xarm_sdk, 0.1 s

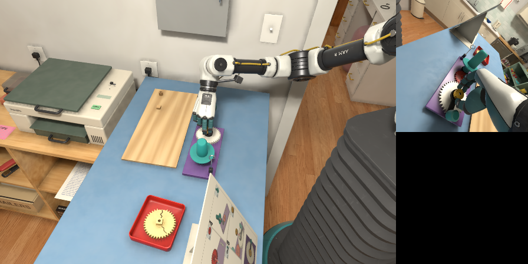R 432 -415 57, 1 3 -100, 46 89 3, 21, tips 14 29 124, 24 66 125, 7 65 125, -10 40 61, -21 40 56. Base. Camera 700 273 783, -22 -67 -71, -95 30 2
arm.set_servo_cartesian([432.1, -415.3, 57.3, 178.4, -0.1, 152.8])
arm.set_gripper_position(189)
arm.move_thumb(14.2, 29.3, 124.0)
arm.move_index(23.9, 66.2, 125.5)
arm.move_middle(6.6, 65.0, 124.9)
arm.move_ring(-9.6, 40.4, 61.5)
arm.move_little(-20.8, 40.0, 55.8)
base.move(0.0, 0.0, 0.0)

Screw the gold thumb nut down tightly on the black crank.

arm.set_servo_cartesian([430.1, -415.4, 57.7, 177.9, 0.1, 129.3])
arm.set_gripper_position(55)
arm.move_thumb(16.9, 41.1, 121.1)
arm.move_index(22.8, 58.0, 123.5)
arm.move_middle(5.7, 59.1, 123.0)
arm.move_ring(-9.6, 40.4, 58.5)
arm.move_little(-20.8, 39.9, 54.4)
base.move(0.0, 0.1, 0.0)
